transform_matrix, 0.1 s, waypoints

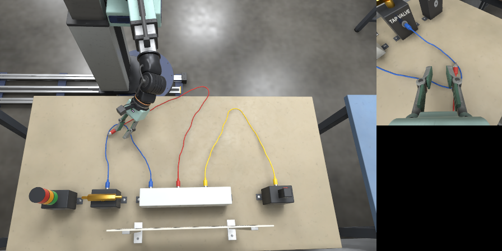R 13 -643 72, -52 -53 -67, -71 71 -1, 32. Camera 189 -983 1073, 7 34 -94, 100 -2 6
matrix: -0.478 -0.709 -0.518 0.013 -0.475 0.705 -0.527 -0.643 0.739 -0.006 -0.674 0.072; gripper: 0.032

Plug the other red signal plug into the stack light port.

matrix: -0.537 -0.608 -0.585 -0.019 -0.406 0.794 -0.453 -0.617 0.739 -0.006 -0.673 0.070
